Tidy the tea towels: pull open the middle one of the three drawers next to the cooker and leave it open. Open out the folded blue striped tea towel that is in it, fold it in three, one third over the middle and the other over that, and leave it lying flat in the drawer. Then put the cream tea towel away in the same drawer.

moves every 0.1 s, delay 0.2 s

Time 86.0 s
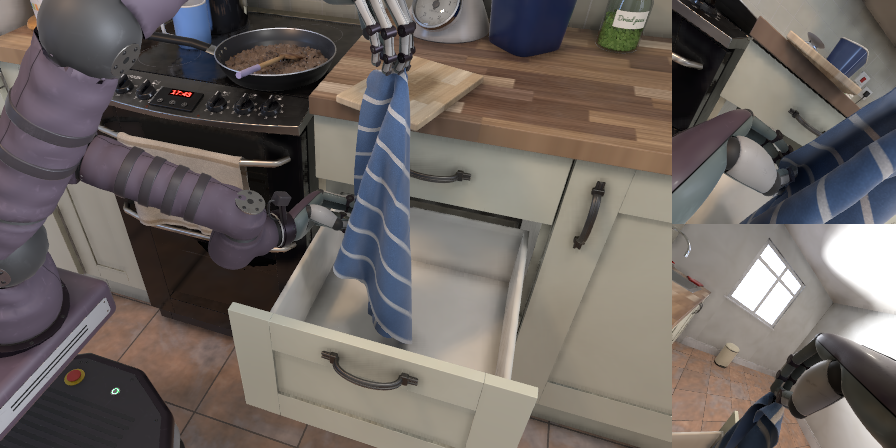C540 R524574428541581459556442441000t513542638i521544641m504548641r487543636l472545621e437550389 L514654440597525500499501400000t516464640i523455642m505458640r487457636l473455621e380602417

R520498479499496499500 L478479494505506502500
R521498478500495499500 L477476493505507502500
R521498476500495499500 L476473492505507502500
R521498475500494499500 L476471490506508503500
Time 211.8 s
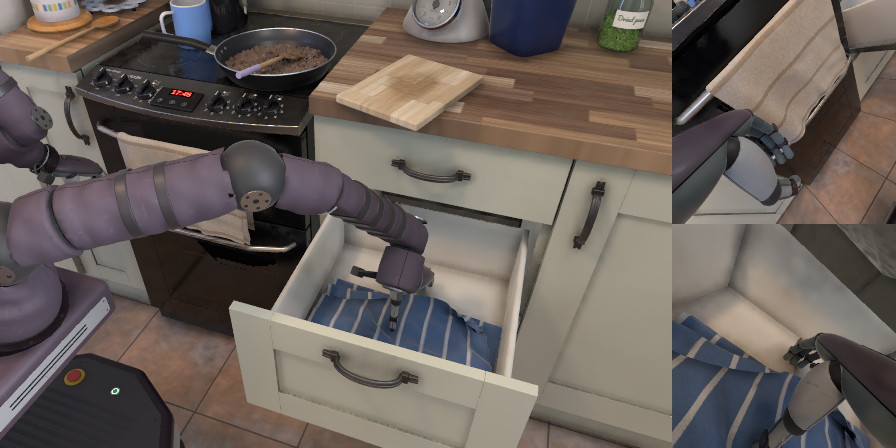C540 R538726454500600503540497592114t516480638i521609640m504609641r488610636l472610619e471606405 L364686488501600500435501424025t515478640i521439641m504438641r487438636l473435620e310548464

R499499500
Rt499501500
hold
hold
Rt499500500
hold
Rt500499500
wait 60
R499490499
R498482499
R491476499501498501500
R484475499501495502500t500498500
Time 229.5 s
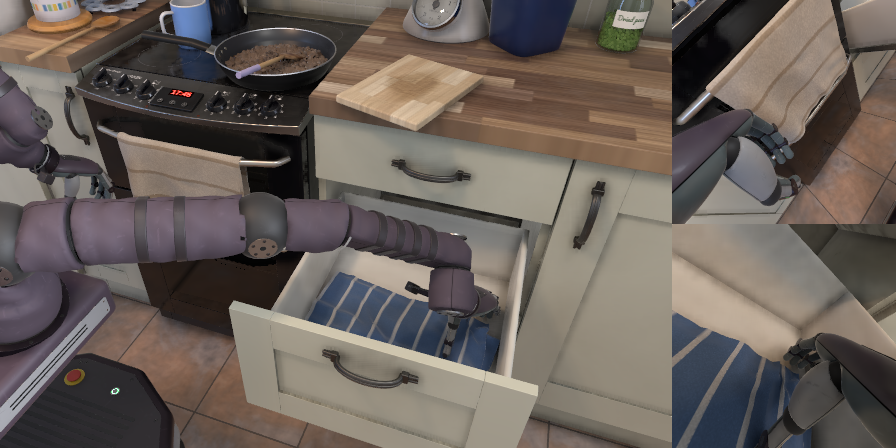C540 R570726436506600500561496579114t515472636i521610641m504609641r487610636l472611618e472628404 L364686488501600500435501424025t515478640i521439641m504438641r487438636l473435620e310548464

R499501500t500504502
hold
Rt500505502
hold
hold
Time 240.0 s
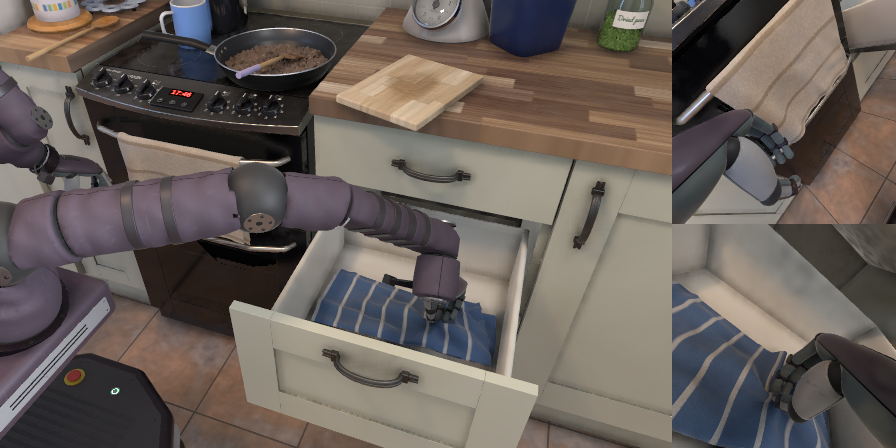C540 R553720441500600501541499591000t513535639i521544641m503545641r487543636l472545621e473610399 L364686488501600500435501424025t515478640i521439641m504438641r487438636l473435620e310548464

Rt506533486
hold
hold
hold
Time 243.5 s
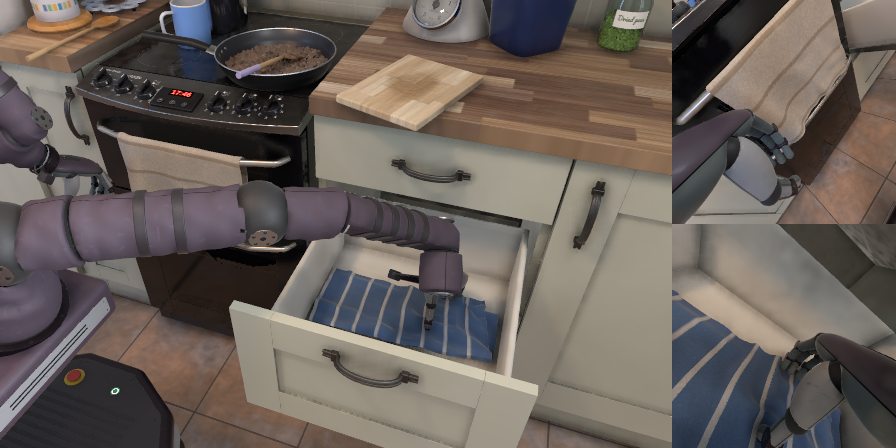C540 R556725451499600503538497592070t515499640i521582640m504586640r487583636l473586620e472624407 L364686488501600500435501424025t515478640i521439641m504438641r487438636l473435620e310548464

Rt500501499m500496500r500493500l500493500
Rt500497499i500499500m500497500r500493500l500493500
R499500499499500500500t500496500m500497500r500495500l500495500
R499500498498500500500r500496500l500496500
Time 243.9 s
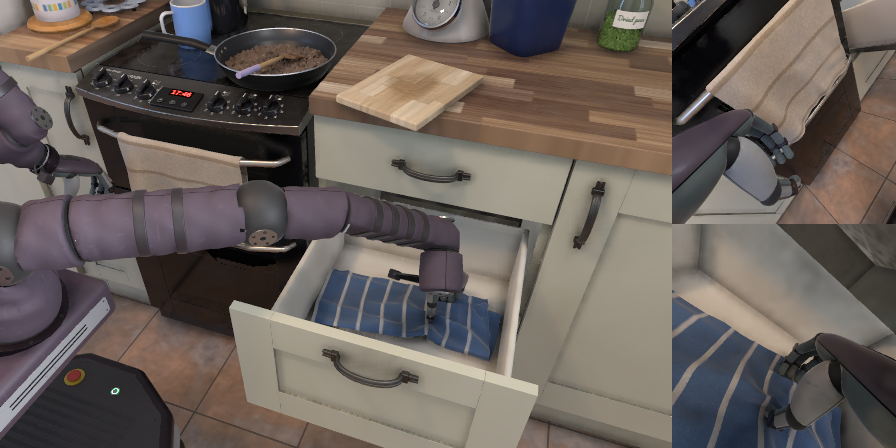C540 R556725451499600503538498592049t515513640i521575640m504580640r487577636l473579620e472624407 L364686488501600500435501424025t515478640i521439641m504438641r487438636l473435620e310548464

R499501498497500500500i500499500m500498500r500497500l500497500
R498502497497500500500t500498500m500498500r500497500l500497500
hold
Ri500499500m500498500r500498500l500498500
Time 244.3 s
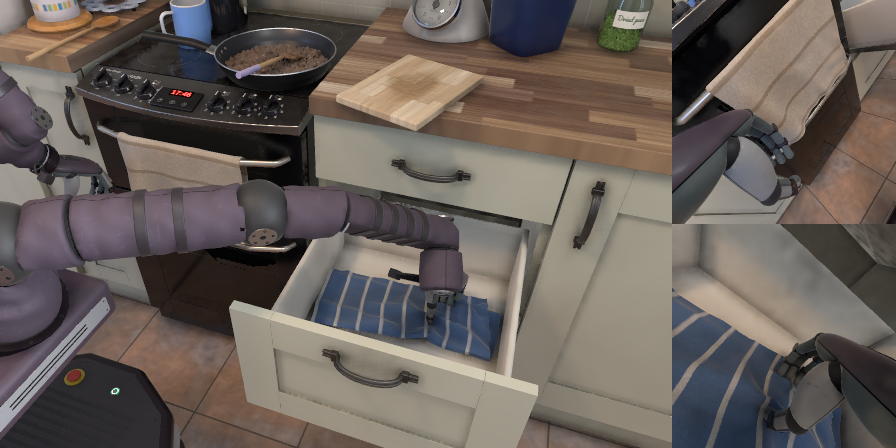C540 R556725451499600501538500592049t515511640i521574640m504577640r488572636l473574620e472624408 L364686488501600500435501424025t515478640i521439641m504438641r487438636l473435620e310548464

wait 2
Rt500499500i500499500r500499500l500499500
hold
Rr500499500
R498501496t500497501i500501501m500502501r500502501l500502501
R496501491t500485502i500513502m500513502r500515502l500515504
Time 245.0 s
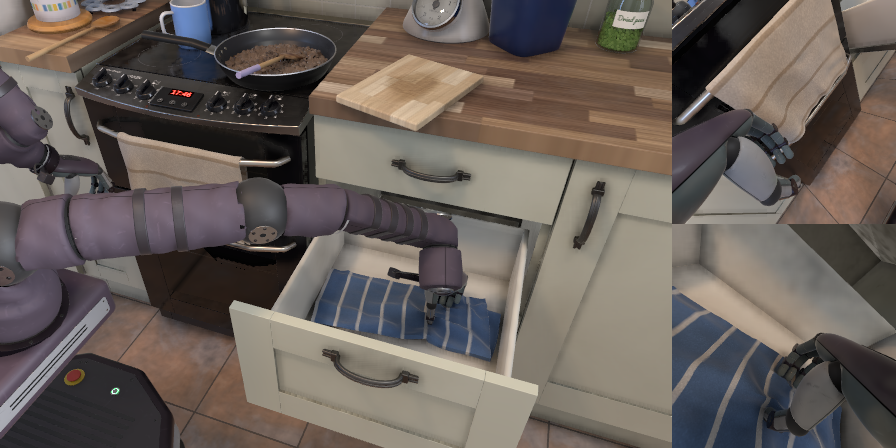C540 R556726451499600499538501592048t515511640i521573640m504574640r488569636l473571621e472624408 L364686488501600500435501424025t515478640i521439641m504438641r487438636l473435620e310548464

R495501486t500473500i500527501m500526501r500530501l500527502
R494502485t500471497i500530499m500523500r500527500l500531497
R494502487t500478495i500525498m500523498r500518499l500518496
R495502491t500485495i500517497m500517498r500511498
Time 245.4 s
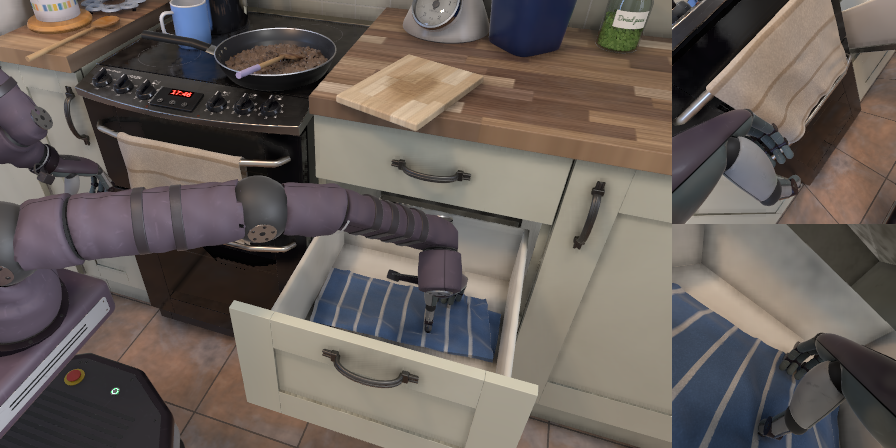C540 R555725448499600499539501592087t515491641i521592642m504593642r487592638l473595624e472622407 L364686488501600500435501424025t515478640i521439641m504438641r487438636l473435620e310548464

Rt500491497i500506499m500514499l500502499
R498500496t500495498i500497500m500509499
R498500498499500501500t500500499i500495501l500502499
Rt500503501m500502500r500498500l500499500
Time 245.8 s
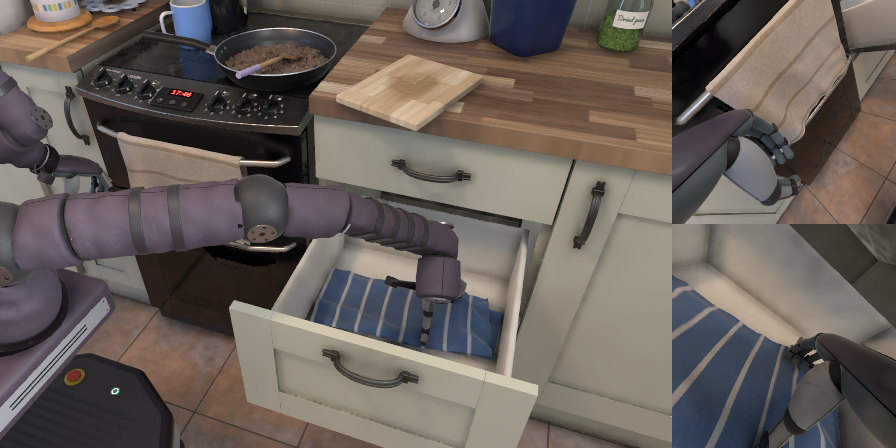C540 R554726446499600500538500592114t515471635i521611640m504612639r487607636l472608620e473620404 L364686488501600500435501424025t515478640i521439641m504438641r487438636l473435620e310548464

Rt500515506i500491502m500492502r500494500l500495501
Rt500521508i500487502m500488502r500494500l500495501
Rt500513504i500492501m500491501r500496500
Rt500505501m500495500r500497500l500498500
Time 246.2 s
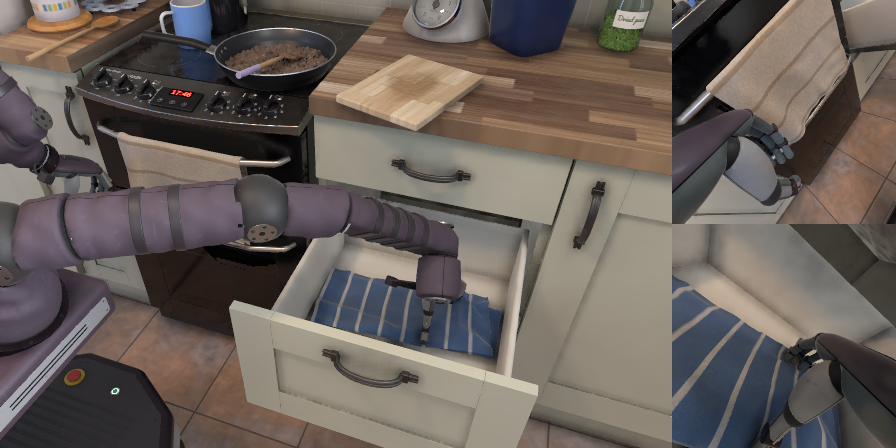C540 R554726446499600499539501592107t515483640i521602641m504607640r487602636l472604621e472620404 L364686488501600500435501424025t515478640i521439641m504438641r487438636l473435620e310548464

R499502500500500500500m500498500r500496500l500497500
Rt500501500m500498500l500497500
Rt500500501r500498500l500498500
R499496499t500499500r500498500
R498489498i500501499l500499500
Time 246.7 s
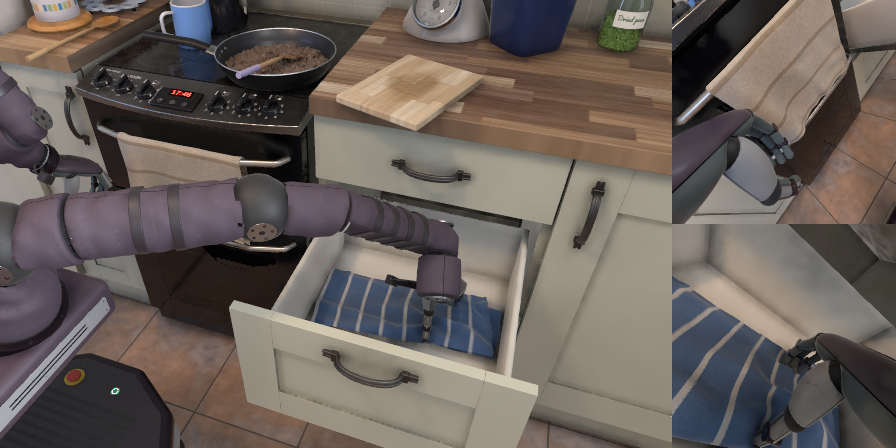C540 R554726445499600499539501592101t515485640i521599641m504602640r488597636l472600621e472620405 L364686488501600500435501424025t515478640i521439641m504438641r487438636l473435620e310548464

R495479497
R490469497501501499500
R484461496502502499500t500497499i500503500m500501500r500507500l500501500
R477456495503503499500t500493498i500507500m500506500r500512500l500509499
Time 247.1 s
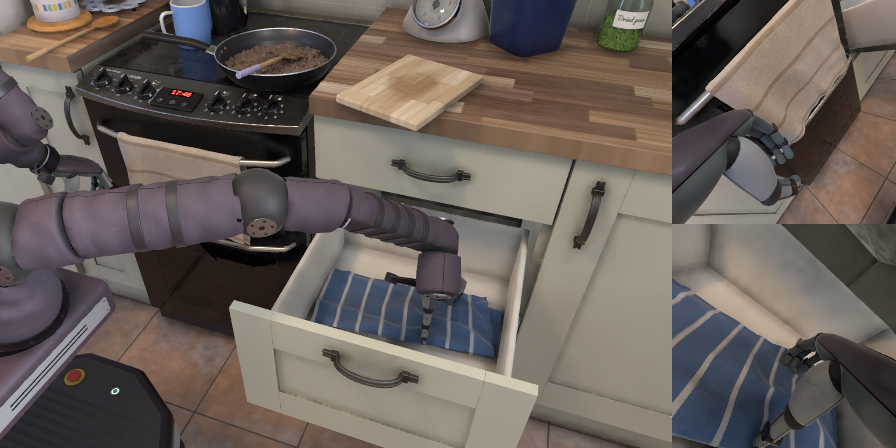C540 R553721445499600499539501592102t515484640i521600640m504601640r488596636l473599621e472614404 L364686488501600500435501424025t515478640i521439641m504438641r487438636l473435620e310548464

R501502500500500500500
Rl500504500
hold
Rl500502499
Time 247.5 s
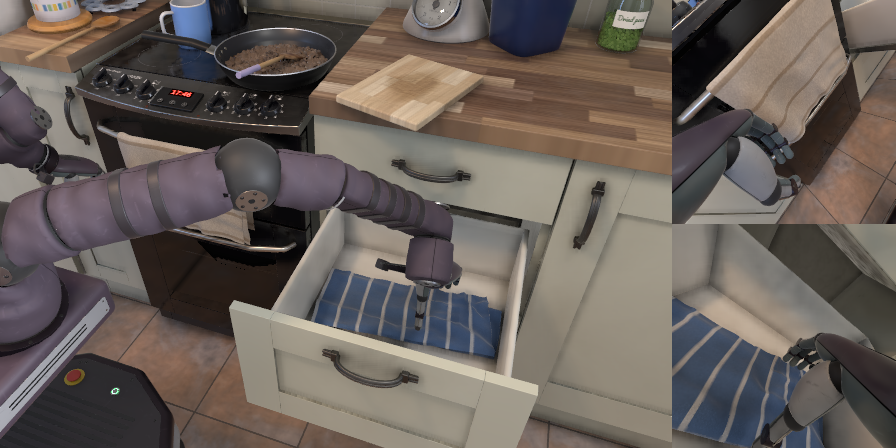C540 R551715444500600501540499592114t515478638i521607640m504607640r488607636l472608620e471603400 L363686488501600500435501424025t515478640i521439641m504438641r487438636l473435620e310548464

hold
Rt500506501i500495500m500495500r500495500l500497501
R502499499500504500500t500516501i500488500m500488500r500487500l500488501
R506498498500510500500t500515501i500488500m500488500r500487500l500489500
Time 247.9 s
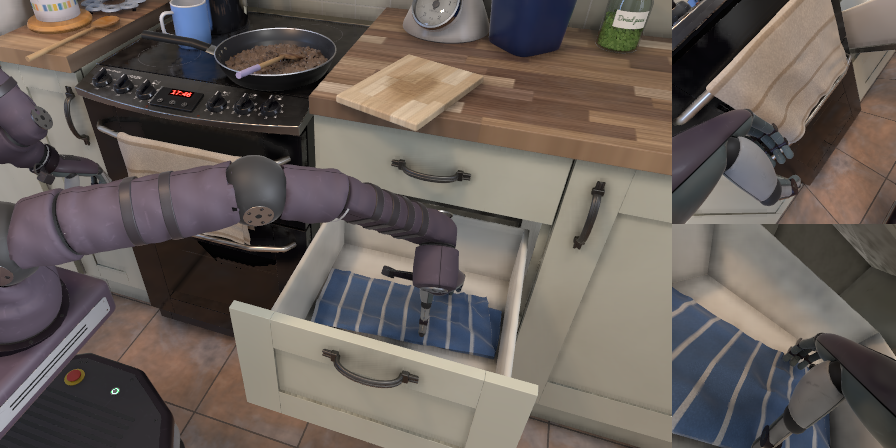C540 R552719445499600500539501592114t515478638i521607640m504607640r488607636l472607620e472611403 L364686488501600500435501424025t515478640i521439641m504438641r487438636l473435620e310548464

R511496498500516500500t500513500i500488500m500488500r500488500l500493498
R514494499500520499500t500513500i500488500m500488500r500488500l500492499
R516494500500523499500t500511500i500488500m500488500r500488500l500489500
R516495500500524499500t500510500i500488500m500488500r500488500l500489500
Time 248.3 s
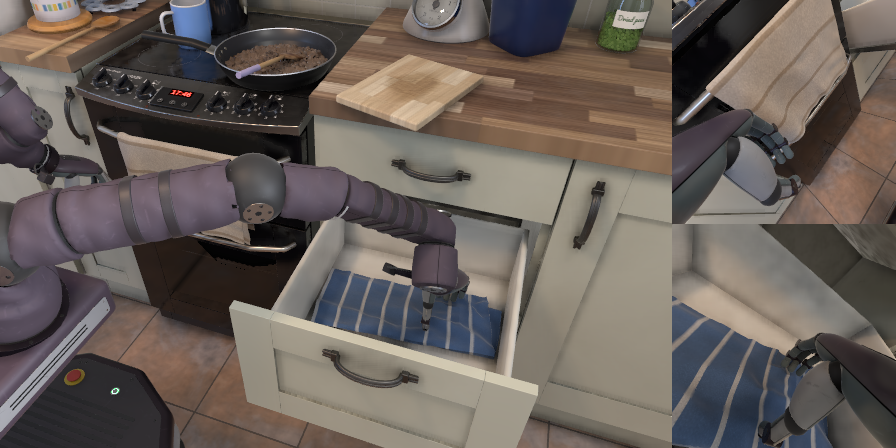C540 R555719444499600500552501586074t515499640i521588640m504589640r488588636l473592621e472610404 L364686488501600500435501424025t515478640i521439641m504438641r487438636l473435620e310548464

R517495499500525499500t500509500i500488500m500488500r500488500l500489500
R516495500501525499500i500488500m500488500r500488500l500489500
R516494499501523499500t500504500i500488500m500488500r500488500l500489500
R514495499500520499500t500504500i500495500m500495500r500495500l500495500
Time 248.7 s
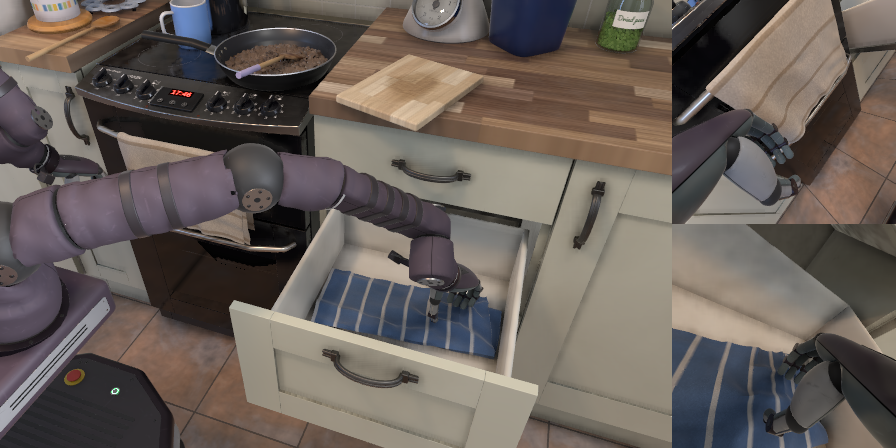C540 R560718444499600500570501572049t515511640i521574641m504574640r488574636l473578621e471609408 L364686488501600500435501424025t515478640i521439641m504438641r487438636l473435620e310548464

R513497499500514499500t500505500i500495500m500495500r500496500l500495500
R512499499500509499500t500506500l500496500
R512501498t500500499i500496500m500497500
R511503498t501510498i500493498m500496499
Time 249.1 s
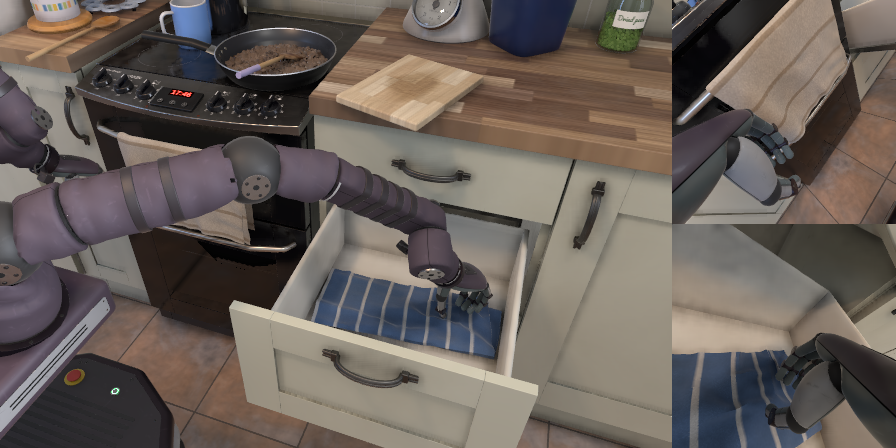C540 R565717444499600501583500556034t515516640i521564641m504565641r488565636l473569621e469610414 L364686488501600500435501424025t515478640i521439641m504438641r487438636l473435620e310548464

R511504498t500503500i500499500m500499500
R510504498t500510499i500497499m500498499
R507508499t499497501i500504501m500502500
R504511500
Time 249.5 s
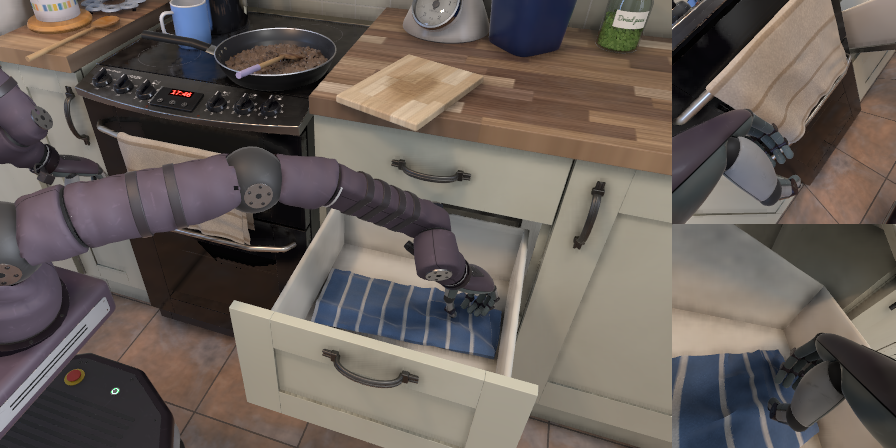C540 R569718443500600501584500553022t515524639i521560640m504562640r488564636l473567621e469617415 L364686488501600500435501424025t515478640i521439641m504438641r487438636l473435620e310548464

R500513500t500495501m500502501
R499513499
R499511499
R499509499
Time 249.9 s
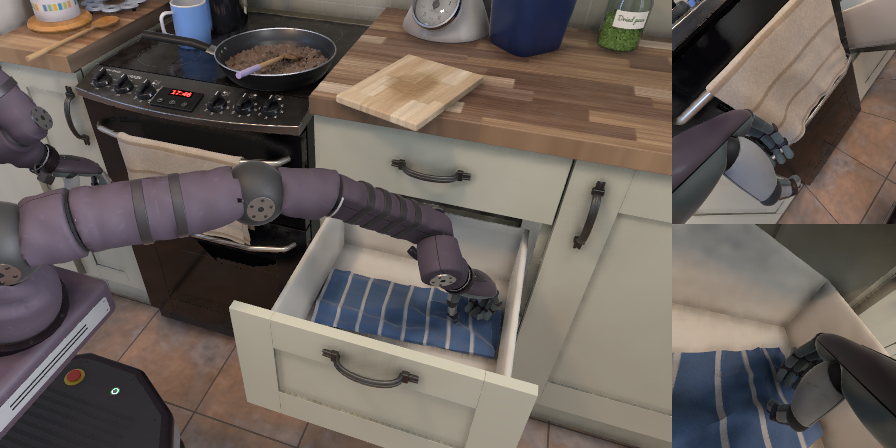C540 R570722443500600501584500554028t515521640i521563640m504564640r488564636l473567621e469621415 L364686488501600500435501424025t515478640i521439641m504438641r487438636l473435620e310548464

hold
hold
hold
R499499499
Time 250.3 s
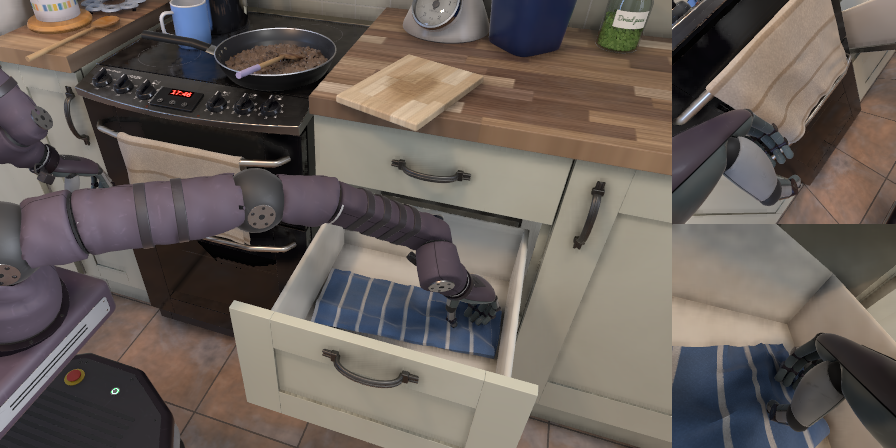C540 R570725443500600501584499553028t515521640i521563640m504564641r488564636l473567621e470624415 L364686488501600500435501424025t515478640i521439641m504438641r487438636l473435620e310548464

hold
hold
R499499500
R499500500
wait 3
Rt500505500i500495500m500495500r500495500l500494500
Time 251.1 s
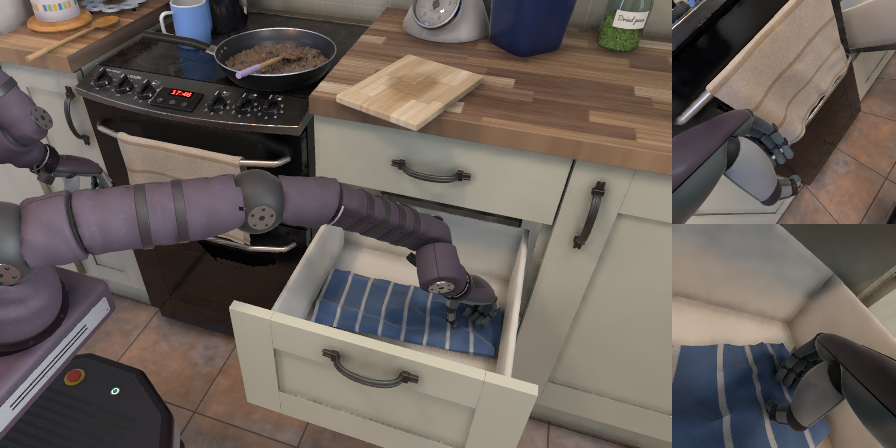C540 R570725443500600501584499554028t515521640i521563640m504564641r488564636l473567621e470625415 L364686488501600500435501424025t515478640i521439641m504438641r487438636l473435620e310548464

hold
Rt500505500i500495500m500495500r500495500l500494500
R500499500t500504500i500495500m500495500r500495500l500494500
Rt500504500i500495500m500495500r500495500l500494500
R499500499t500504500i500495500m500494500r500495500l500494499
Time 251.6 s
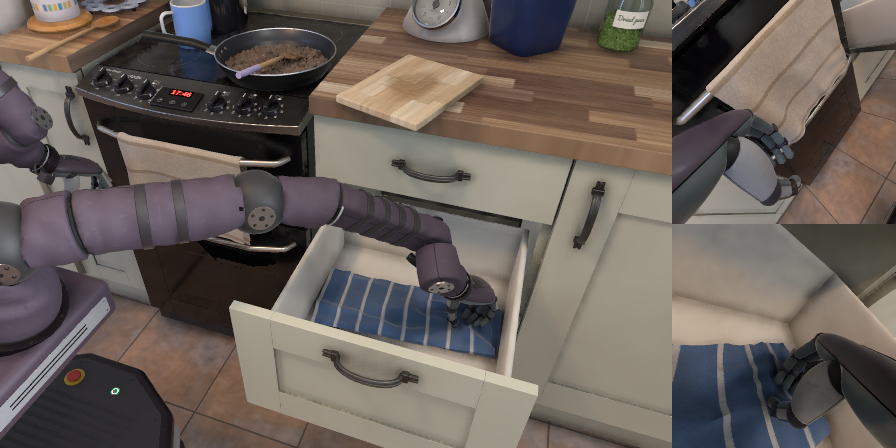C540 R570725443500600501584499554018t515525640i521558641m504559641r488559636l473560621e470625415 L364686488501600500435501424025t515478640i521439641m504438641r487438636l473435620e310548464

R499500499t500505500i500495500m500494500r500495500l500494499
Rt500505500i500495500m500494500r500495500l500495500
Rt500505500i500494500m500494500r500495500l500496500
R499499500t500506500i500494500m500494500r500495500l500495500
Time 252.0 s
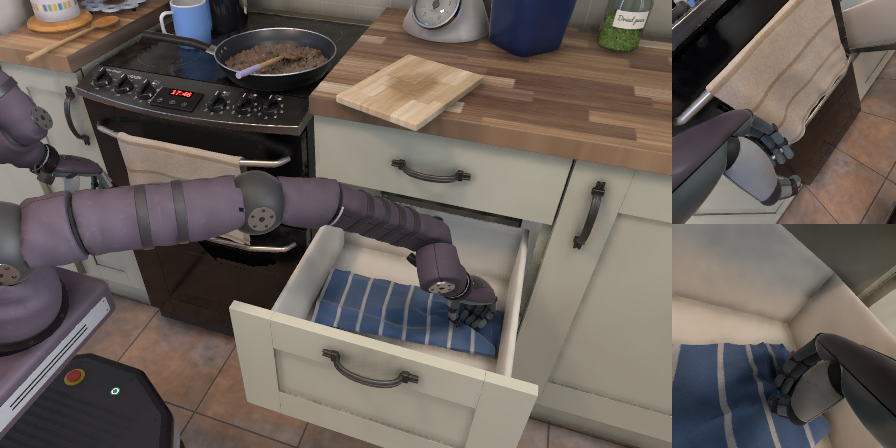C540 R570725443500600501584499554008t515529640i521552641m504551641r488552636l473552620e469625415 L364686488501600500435501424025t515478640i521439641m504438641r487438636l473435620e310548464

Rt500506500i500494500m500494500r500495500l500495500
Rt500504499i500494499r500495500
Rt501516495i499491496m500495497
Rt502529489i497485492m501491495
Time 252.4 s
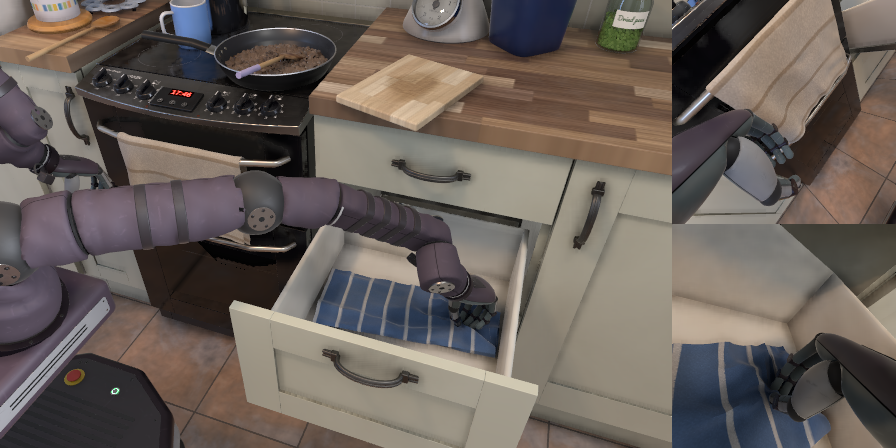C540 R570725443500600501584499553000t515532641i521546642m504544642r487545636l473545621e469625415 L364686488501600500435501424025t515478640i521439641m504438641r487438636l473435620e310548464

Rt504538483i496480489m501489493
hold
R499499499
hold
hold
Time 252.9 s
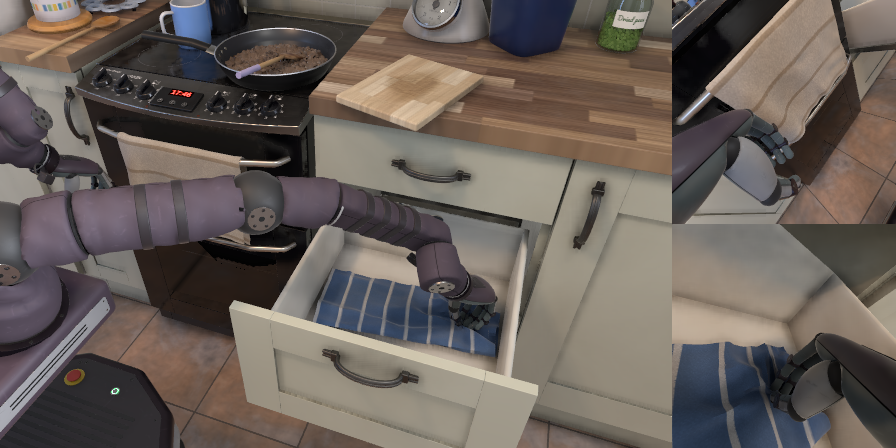C540 R570725443500600501584499554000t515534640i522545642m503543641r487543636l473545621e470625415 L364686488501600500435501424025t515478640i521439641m504438641r487438636l473435620e310548464

R498492498
R497487495
R496484491
R495485487
R494489484
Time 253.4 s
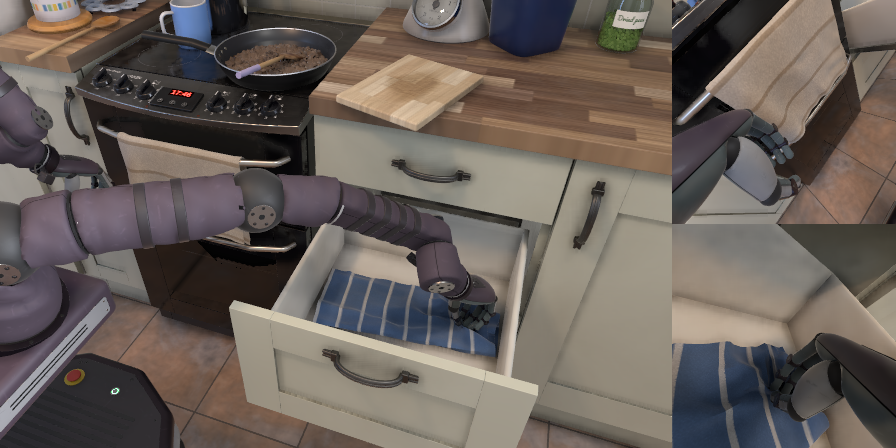C540 R570724442500600501584500554000t515534640i522545642m503543641r487543636l473545621e470623415 L364686488501600500435501424025t515478640i521439641m504438641r487438636l473435620e310548464

R495492483
R496494487
hold
hold
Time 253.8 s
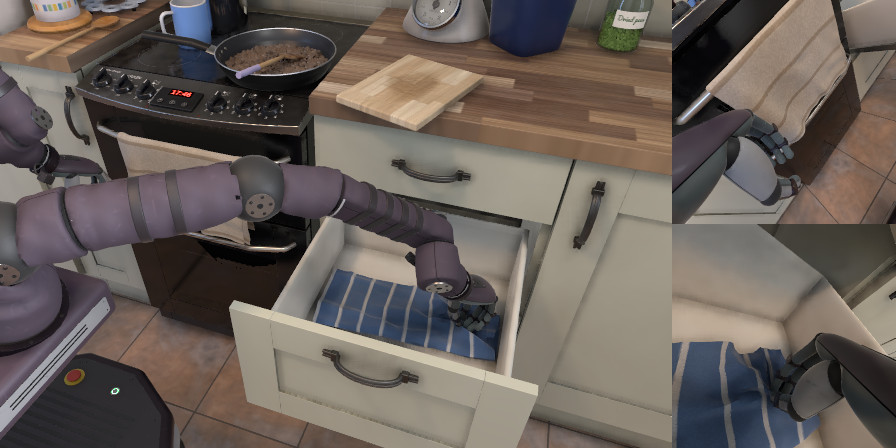C540 R569721437500600501584499554000t515534640i522545642m503543641r487543636l473545621e471615411 L364686488501600500435501424025t515478640i521439641m504438641r487438636l473435620e310548464

hold
hold
R499501500500495500500
R499504502500490500500
R499507503500485501500
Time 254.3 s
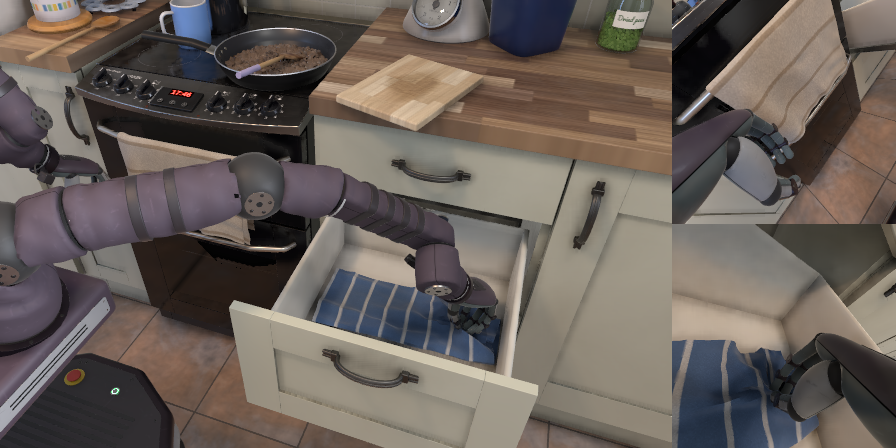C540 R568720436500600501584499554000t515534640i522545642m503543641r487543636l473545621e471615411 L364686488501600500435501424025t515478640i521439641m504438641r487438636l473435620e310548464

R499509503500482500500
R498508502500484500500
R498507501501488500500
R499506502501493500500
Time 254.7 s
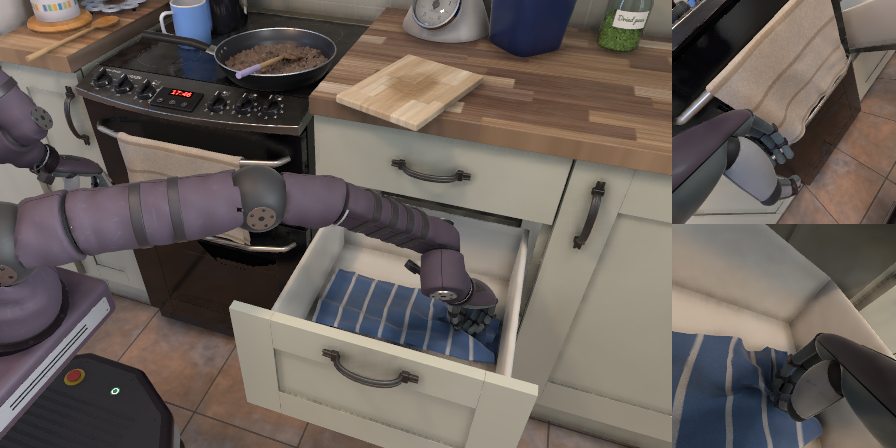C540 R568723438499600501575500566000t515534640i522545642m503543641r487543636l473545621e472621407 L364686488501600500435501424025t515478640i521439641m504438641r487438636l473435620e310548464

R499507501
hold
hold
hold
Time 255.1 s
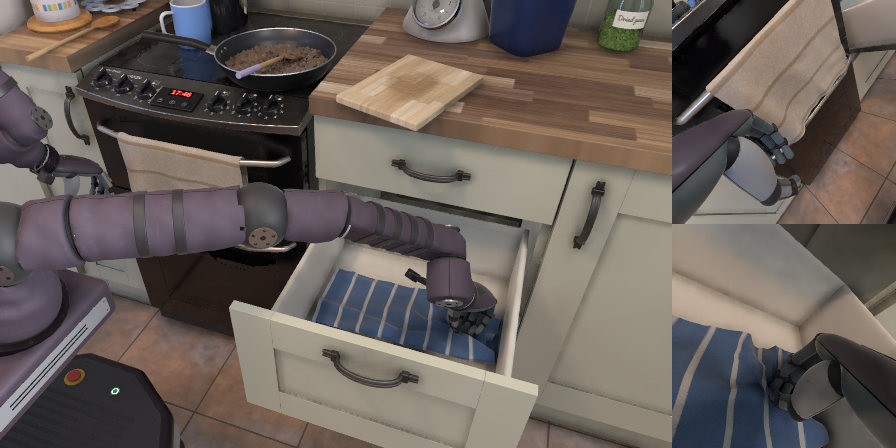C540 R568725438499600501570500572000t515534640i522545642m503543641r487543636l473545621e472625406 L364686488501600500435501424025t515478640i521439641m504438641r487438636l473435620e310548464

hold
R499501500t503530488i497486492m501495496r499504501l499505501
R499501501t501502499i500510500m500514501r498518503l498522504
R500501503t500470502i501536501m500535502r497536502l497542502
R500501505t500456500i500538500m500544500r499538499l499539499
